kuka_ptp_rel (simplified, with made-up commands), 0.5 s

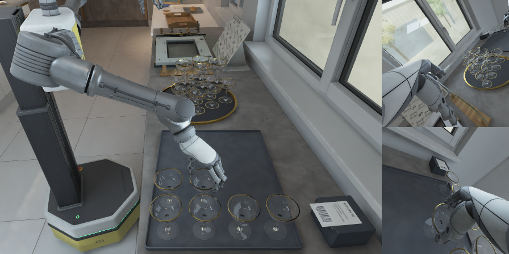R joints 102 112 -130 92 -111 42 -112, 451 -712 111, 0 0 -100, 58 -81 0, 80, tips 11 5 134, 25 103 137, 6 99 135, -11 99 131. L joints 11 95 19 127 110 -54 3, 517 346 385, 23 -21 -95, -71 63 -31, 104, tips 9 10 133, 25 -112 135, 6 -113 135, -11 -113 131. Torso joints 682. Base. Camera 227 -1237 704, 26 77 -58, 95 -32 0

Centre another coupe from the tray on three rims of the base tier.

R: PTP_REL {A1 1.08, A2 1.56, A3 2.31, A4 0.30, A5 1.21, A6 2.89, A7 -2.92}
R: GRIP(65.3)
R: SET_thumb({thumb_x -1.0, thumb_y 0.8, thumb_z -0.4})
R: SET_ring({ring_x 0.0, ring_y -0.9, ring_z 0.0})
